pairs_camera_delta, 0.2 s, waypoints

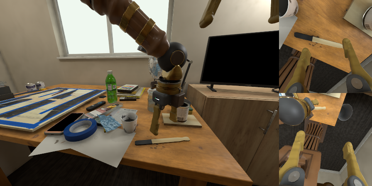R 185 -138 167, 0 95 30, 98 5 -18, 100. L 86 103 318, 1 93 37, 81 -23 55, 84. Camera 268, 0 -95 -30

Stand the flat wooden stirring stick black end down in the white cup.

R: position x=+0 y=+0 z=+0 | L: position x=-4 y=+22 z=+1 rotation rx=-3.6 ry=-4.9 rz=-1.0
